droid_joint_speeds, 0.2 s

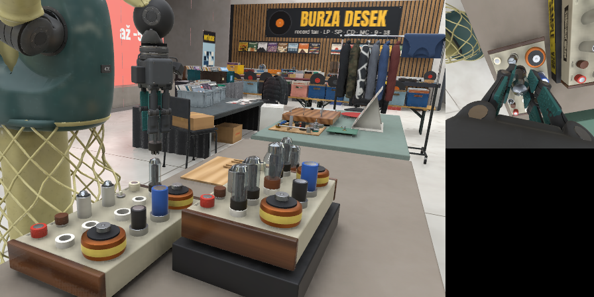R joints 155 29 -5 123 -43 -35 -31, 583 -396 256, 0 1 -100, 77 -64 -1, 26. Torso joints 723. Base. Camera 941 -1129 409, -25 94 -25, 96 27 4

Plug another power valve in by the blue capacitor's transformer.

[-0.02, 0.09, -0.32, 0.11, -0.19, 0.28, -0.06, 1.00, 0.000, 0.000, 0.000, 0.00]
